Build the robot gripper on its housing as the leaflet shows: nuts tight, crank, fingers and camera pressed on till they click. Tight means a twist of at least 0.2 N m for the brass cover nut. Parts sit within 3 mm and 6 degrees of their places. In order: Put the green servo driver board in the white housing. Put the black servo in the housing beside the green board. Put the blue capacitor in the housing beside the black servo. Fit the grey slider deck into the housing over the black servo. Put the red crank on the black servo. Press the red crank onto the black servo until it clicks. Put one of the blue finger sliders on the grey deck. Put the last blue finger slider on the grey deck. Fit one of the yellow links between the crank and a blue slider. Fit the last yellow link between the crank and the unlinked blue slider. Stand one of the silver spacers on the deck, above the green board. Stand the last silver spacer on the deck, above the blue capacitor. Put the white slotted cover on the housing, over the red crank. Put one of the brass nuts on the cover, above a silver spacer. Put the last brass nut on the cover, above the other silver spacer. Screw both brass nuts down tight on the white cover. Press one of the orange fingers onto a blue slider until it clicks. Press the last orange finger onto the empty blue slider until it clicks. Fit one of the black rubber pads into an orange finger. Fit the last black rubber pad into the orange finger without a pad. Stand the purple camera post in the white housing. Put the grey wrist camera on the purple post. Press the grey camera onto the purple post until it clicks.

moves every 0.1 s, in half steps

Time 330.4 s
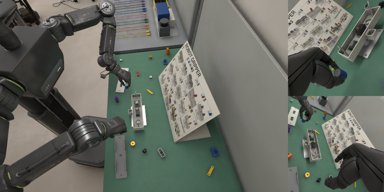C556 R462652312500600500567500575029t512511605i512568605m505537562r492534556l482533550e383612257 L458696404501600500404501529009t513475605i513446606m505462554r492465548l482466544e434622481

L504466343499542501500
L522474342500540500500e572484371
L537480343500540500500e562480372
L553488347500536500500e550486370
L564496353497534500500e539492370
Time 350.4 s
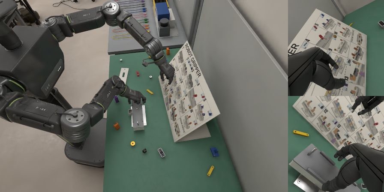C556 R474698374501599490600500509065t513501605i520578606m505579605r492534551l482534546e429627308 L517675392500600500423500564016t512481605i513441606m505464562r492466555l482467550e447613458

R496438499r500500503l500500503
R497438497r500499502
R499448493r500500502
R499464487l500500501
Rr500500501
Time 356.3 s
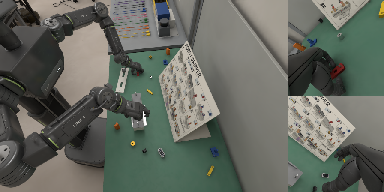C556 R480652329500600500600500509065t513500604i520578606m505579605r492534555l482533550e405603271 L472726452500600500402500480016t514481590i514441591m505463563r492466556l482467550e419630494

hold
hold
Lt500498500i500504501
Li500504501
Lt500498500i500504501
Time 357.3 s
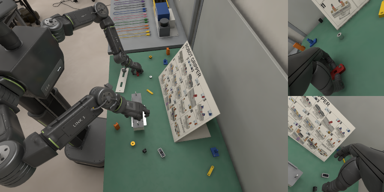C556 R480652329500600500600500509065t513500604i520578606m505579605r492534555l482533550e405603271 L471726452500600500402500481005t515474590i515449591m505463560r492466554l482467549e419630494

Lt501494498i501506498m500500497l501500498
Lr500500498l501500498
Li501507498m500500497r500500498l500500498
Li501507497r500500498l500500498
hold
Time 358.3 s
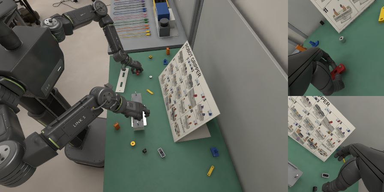C556 R480652330500600500600500509065t513500604i520578606m505579605r492534555l482533550e405603271 L472722451500600500402500481005t515474590i515450591m506463554r492466548l482466543e417628495

L501384436500548500500
L502380407500566500500
L504390383499582499500
L504406368499590499500
L504426360499594499500
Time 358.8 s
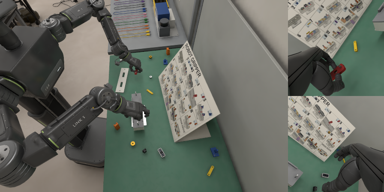C556 R480652329500600500600500509065t513500604i520578606m505579605r492534555l482533550e405603271 L472700433500600500404500527006t515474590i515450591m506462553r491466548l482466543e416621497

L504440357500596500500
L505454356500598500500
L505464353497598500500
L505474347497598500500e597462402
Re503500503 L506482343497596500500e598472386
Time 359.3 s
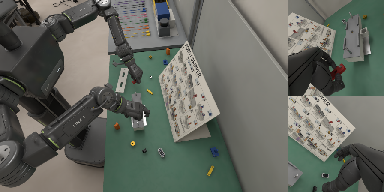C556 R480652330500600500600500509065t513500604i520578606m505579605r492534555l482533550e405603271 L473693408499600501433499575006t515474590i515450591m506462553r491466548l482466543e430615486

Re501498501 L506490335499594499500e596488369
L508500327499588499500
L506510329496576499500
L504524340496558499500
L502534370497538500500e542552384
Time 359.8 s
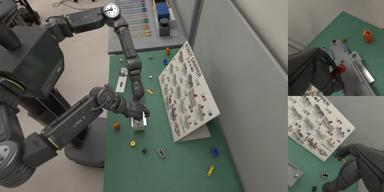C556 R480652329500600500600500509065t513500604i520578606m505579605r492534555l482533550e405602271 L475694375500600501485499599006t515474590i515450591m506462553r491466548l482466543e446617462

L498540408497520500500
L497536443
L497530472
L499520487
hold
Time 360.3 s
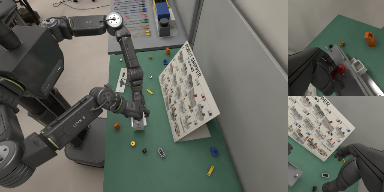C556 R480652329500600500600500509065t513500604i520578606m505579605r492534555l482533550e405602271 L475700366500600500491500600006t515474590i515450591m506462553r491466548l482466543e449623450

hold
hold
hold
L497500500496500499500
L497502500494502497500
L497506500
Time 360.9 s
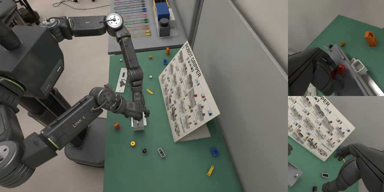C556 R480652329500600500600500509065t513500604i520578606m505579605r492534555l482533550e405602271 L475701365500600499491501600006t515475590i515450591m506462553r491466548l482466543e449624450

L497508500496502499500
hold
hold
hold
hold
L496504501
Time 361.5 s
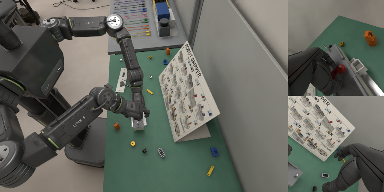C556 R480652329500600500600500509065t513500604i520578606m505579605r492534555l482533550e405602271 L475702365501600497492503600006t515475590i515450591m506462553r491466548l482466543e449625451

L496506501
L496510501
L497510500
L497510500
L497508500
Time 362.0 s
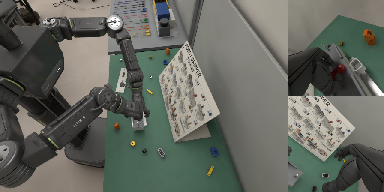C556 R480652329500600500600500509065t513500604i520578606m505579605r492534555l482533550e405602271 L475704365501600497492503600006t515475590i515450591m506462553r491466548l482466543e449627450

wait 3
Lt500495498i501505497r500499499l500499500
Lt500498499i500502499r500499500
Lt500501500i500499500r500501500l500501500
L497500500500502500500t500502500r500501500l500501500
Lt500503500i500498500
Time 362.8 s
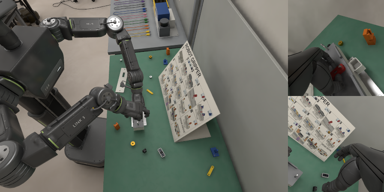C556 R480652329500600500600500509065t513500604i520578606m505579605r492534555l482533550e405602271 L475705365501600497492503600007t515476590i515449592m506462553r491466548l482466543e449627450

L499498501500500500500t500503500i500498500
L499494501t499504500i499496500
L499488501t499501500i499495500m500501504r500500503l501500501
L497482500m500502506r500501503l501501504
L497478494m500501506r500500505
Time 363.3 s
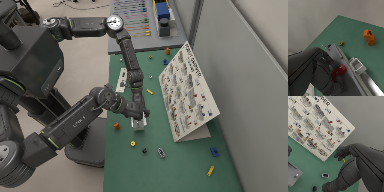C556 R480652329500600500600500509065t513500604i520578606m505579605r492534555l482533550e405602271 L475703365501600497492503600013t514479590i514443592m506464557r492467550l482467546e449627450

L499480482m500500505r500500504
L498488470m500499504r500500502l500500501
L500496472r500500502l500500501
L499504482r500500502l500500501e504506479
L499510493l500500501e503506486
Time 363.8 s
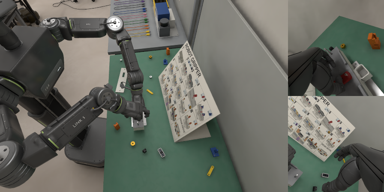C556 R480652329500600500600500509065t513500604i520578606m505579605r492534555l482533550e405602271 L475702361500600497492503600013t514479590i514443592m506463562r492467555l482467548e449626447

L499514499l500500501
L499516501l500500502
L497516500
L497516500t500500501
L497516500t500501502
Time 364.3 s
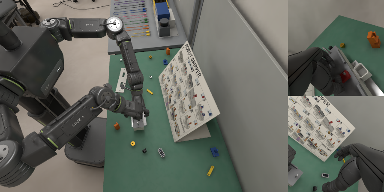C556 R480652330500600500600500509065t513500604i520578606m505579605r492534555l482533550e405602271 L476703361501600497492503600012t514478588i514443592m506463562r492466555l482467550e450627446

Lt501501503
hold
L497508500t501502504
L496500499
L496492499t500503505
L496486499
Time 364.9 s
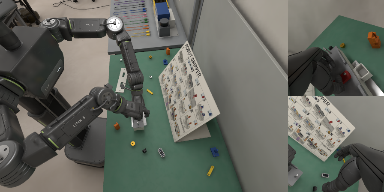C556 R480652329500600500600500509065t513500604i520578606m505579605r492534555l482533550e405603271 L476703361501600498492502600012t514478590i514443592m506463562r492466555l482467550e450626446

L497486500
hold
hold
Lt500499498
hold
hold
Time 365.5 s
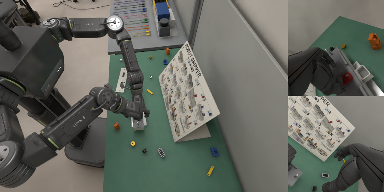C556 R480652329500600500600500509065t513500604i520578606m505579605r492534555l482533550e405602271 L476701361501600497492503600014t514479592i514443592m506463562r492466555l482467550e450625447

L497502500
L496508501
L496514501
L497518503
L499520501
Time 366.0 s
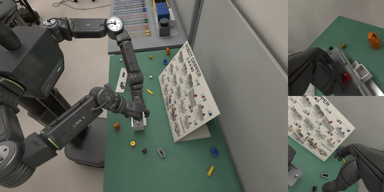C556 R480652329500600500600500509065t513500604i520578606m505579605r492534555l482533550e405602271 L475703361501600497492503600013t514479590i514443592m506463562r492466555l482467550e450626447

L499522501
L499522501t500500501
L499524501
hold
L497518497
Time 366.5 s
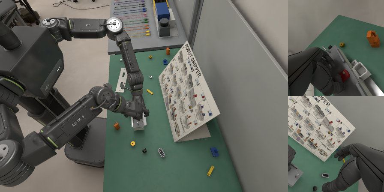C556 R480652330500600500600500509065t513500604i520578606m505579605r492534555l482533550e405602271 L476704361501600498492502600011t515477587i514443592m506463562r492466555l482467550e449628446

L497510497
L497500497t499503505
L497488497e501490501
L497482497t499503505e501488501
L497482500t499503505e501488501
Le500494503
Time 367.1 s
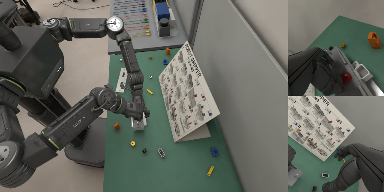C556 R480652329500600500600500509065t513500604i520578606m505579605r492534555l482533550e405602271 L476702361500600498492502600013t514479592i514443592m506463562r492466555l482467550e450626447

Lt500500499
L496496501t501498497
hold
hold
L497490500
L497474500
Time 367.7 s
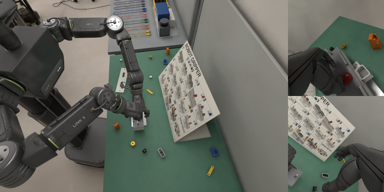C556 R480652329500600500600500509065t513500604i520578606m505579605r492534555l482533550e405602271 L476701361501600497492503600013t514479591i514443592m506463562r492466555l482467550e450625447

L499438501
L499410501e501446513
L507414504
L513438504
L513468504
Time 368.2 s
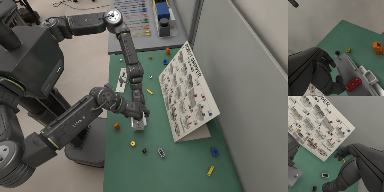C556 R480652329500600500600500509065t513500604i520578606m505579605r492534555l482533550e405602271 L476689361501600497492503600013t514479591i514443592m506463562r492466555l482467550e450617449

hold
hold
L500498503
L499498501
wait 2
Lt500502503i499497505
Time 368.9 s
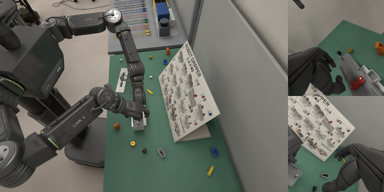C556 R480652329500600500600500509065t513500604i520578606m505579605r492534555l482533550e405602271 L478687361501600497492503600013t514479591i514443592m506463562r492466555l482467550e450617449

Lt500510510i498487511
Lt499522513i498476512
Lt500526509i500477507
Lt499521502i501483500
Lt499511499
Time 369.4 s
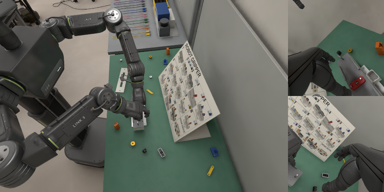C556 R480652329500600500600500509065t513500604i520578606m505579605r492534555l482533550e405602271 L478687361501600497492503600055t514506604i512413605m506463562r492466555l482467550e450617449

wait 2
Li500497499
R499498499 L497496503t500498501i500503501
R503494483 L492484511t500492501i500509500
R508490463 L483470526t500488501i500512500
R515488433 L469454548501496501500t500489500i500510499
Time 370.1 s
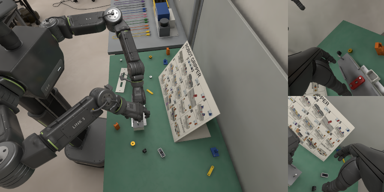C556 R481652327500600500600500509065t513500604i520578606m505579605r492534555l482533550e404602271 L477685362501600497492503600047t513503605i513424606m506463562r492466555l482467550e449616451

R521488408 L455444568503494500500t500493499i500510500
R526492388 L442444589504490501500t500493499i500513500
R529496377 L434448601504490501500t500489500i500512500e454446598
R531502378 L431462604504490501500t500489500i500505500
R526506388e479512485 L435474596503492503500t500490500i500504500
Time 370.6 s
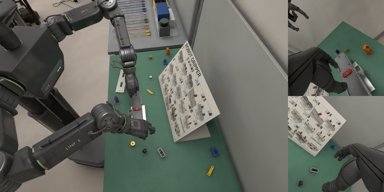C556 R486651308499600500600501509065t513500604i520578606m505579605r492534555l482533550e398605265 L468676378501600499486501599024t513488605i513439605m506463562r492466555l482467550e443606467

R521508411e489506492 L447488579503494503500t500501500i500501500
R515508433e491504494 L461498560t500497500i501507499m500500499r500500499l501500499
R508506460 L475502537t500499500i500501500m499500500r500500501l501500500
Lt500495500m500500501r500500501
Lt500498500i499500500m500500501
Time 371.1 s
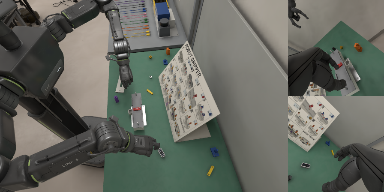C556 R489652295500600500600500509065t513500604i520578606m505579605r492534555l482533550e396606264 L461675389500600500484500599018t513483605i513442605m505463562r492467556l482467550e436605478

L494500503500500500500t500493499i500506499m500500499r500500499l500500499
Lt500498500i500501500m500501500r500500499l499500500
Li500498500m500500501l500500501
Lm500500501l500500501
Lr500500501
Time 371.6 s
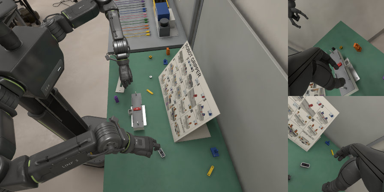C556 R489652295500600500600500509065t513500604i520578606m505579605r492534555l482533550e396606264 L461675389500600500484500599015t513480605i513442605m505463563r492467555l482467550e436605478

hold
hold
R497498503
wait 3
B501501499
B506507490
B515518473
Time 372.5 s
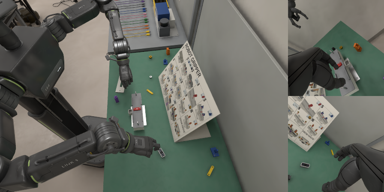C556 R489652294500600500600500508065t513500604i520578606m505579605r492534555l482533550e396606264 L461675389500600500484500599015t513480605i513442605m505463563r492467556l482467551e437605478

B525530455
L507502507 B533538442
B537541437
B536540439
B530534449
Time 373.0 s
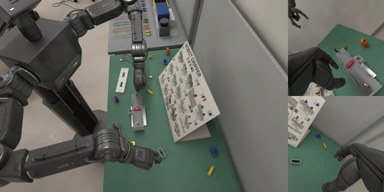C556 R490652284499600500599501489065t513500604i520578606m505579605r492534555l482533550e392606272 L481675382500600500504500600015t513480605i513442605m505463563r492467556l482467551e473605473

B521524464
B510511483
hold
hold
hold
